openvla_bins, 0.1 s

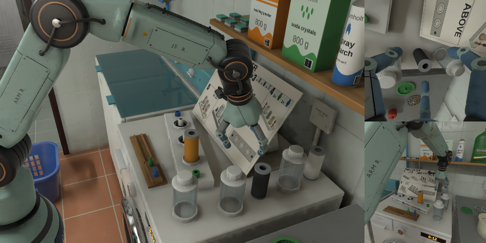R 172 49 828, 25 70 67, 97 -21 -13, 87, tips 0 -52 146, 44 25 146, -45 25 146. Base. Camera 659, 0 -84 -54

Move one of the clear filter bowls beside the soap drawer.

146 133 124 139 146 138 163 128 128 128 128 128 128 128 128 128 128 128 128
